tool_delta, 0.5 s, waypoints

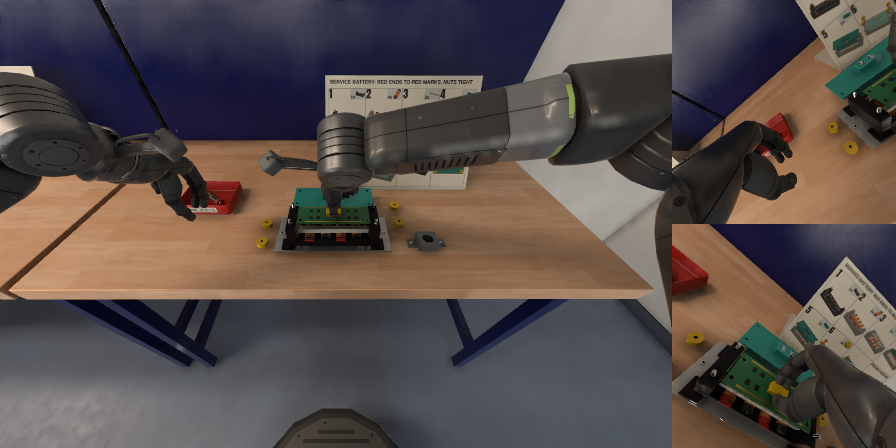R -5 326 369, 0 100 4, -1 -4 100, 11, tips 15 33 124, 23 59 125, 6 59 126, -10 43 56, -22 42 50. L -272 284 324, 0 100 0, 0 0 -100, 21, tips 15 -29 125, 24 -64 125, 6 -65 125, -10 -41 66, -22 -39 59. Base. Head 0 36. Camera 412, 0 71 70, 100 0 0

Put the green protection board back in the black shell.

R497500500500500500489t502519493i498490496m499490495r500500500l501499500 L502500500500500500501t500500500i500500500m500500500r500500500l500500500 B500500500
